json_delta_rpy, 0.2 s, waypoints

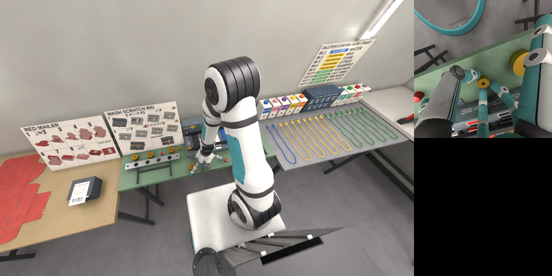R 398 89 16, 9 5 -99, 96 25 10, 29, tips 0 -22 146, 113 -37 129, 14 19 147, -13 19 146, -113 -37 129. Base. Head -14 54. Camera 11 169 837, 56 -14 -81, -25 -97 0

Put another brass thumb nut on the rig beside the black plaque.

{"arm": {"position": {"x": 1.0, "y": 0.1, "z": 0.5}, "rotation": {"roll": 0.0, "pitch": -0.2, "yaw": 0.0}, "thumb": {"thumb_x": 0.0, "thumb_y": -1.0, "thumb_z": 0.6}, "index": {"index_x": -0.9, "index_y": 0.2, "index_z": 0.9}, "middle": {"middle_x": 0.0, "middle_y": 0.2, "middle_z": 0.0}, "ring": {"ring_x": 0.1, "ring_y": 0.2, "ring_z": 0.1}, "little": {"little_x": 0.7, "little_y": 0.4, "little_z": 0.4}}}
